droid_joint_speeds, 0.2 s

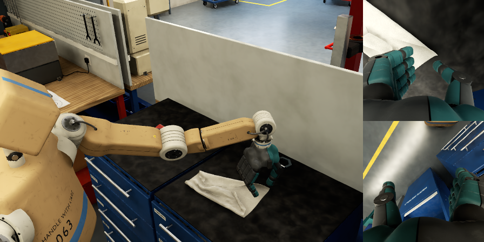R joints 56 16 63 19 -117 -80, 661 -242 103, 0 0 -100, 0 100 0, 156, tips 0 -96 181, 43 93 184, 14 93 184, -14 93 184, -43 93 184. L joints 59 30 42 -156 103 10, 681 402 64, 0 0 -100, 96 27 -1, 50, tips 0 40 180, 43 -36 184, 14 -36 184, -14 -36 184, -43 -36 184. Torso joints 668. Camera 522 -673 1001, -10 85 -52, 99 7 -7

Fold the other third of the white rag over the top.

[0.00, 0.00, 0.00, 0.00, 0.00, 0.00, 0.00, 0.000, 0.000, 0.000, 0.000, 0.000, 0.000, 0.000, 0.000, 0.000, 0.000, 0.000, 0.000, 0.000, 0.000, 0.000, 0.02, 0.00, -0.04, 0.00, -0.01, 0.05, 0.68, 0.000, 0.000, 0.000, 0.000, 0.000, 0.000, 0.000, 0.000, 0.000, 0.000, 0.000, 0.000, 0.000, 0.000, 0.000, 0.000]
